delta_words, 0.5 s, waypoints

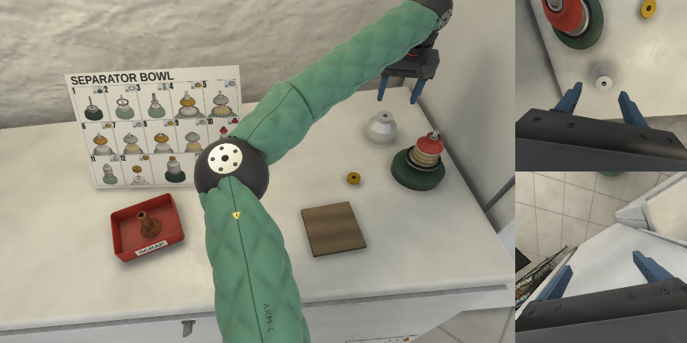R 690 424 251, 0 100 0, -97 0 24, 110. L 307 513 621, 1 100 2, -97 0 25, 66. Camera 662, -6 78 62, 100 8 0

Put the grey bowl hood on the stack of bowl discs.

R right 0 tipaway 0 L left 7 down 36 away 15 tipnear 1 ccw 1
